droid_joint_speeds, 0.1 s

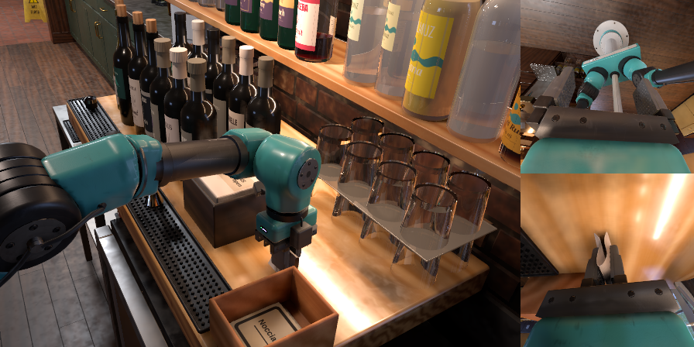R joints 17 33 67 -23 75 -80, 635 -587 27, -2 -5 -100, 93 -37 0, 12. L joints -60 18 81 -10 98 30, 361 -69 316, 0 0 -100, -51 -86 0, 94. Camera 84 -852 577, 73 43 -52, 53 -85 4

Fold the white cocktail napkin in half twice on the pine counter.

[0.00, 0.05, -0.11, 0.02, 0.14, -0.03, 0.93, 0.00, 0.00, 0.00, 0.00, 0.00, 0.00, 0.00]
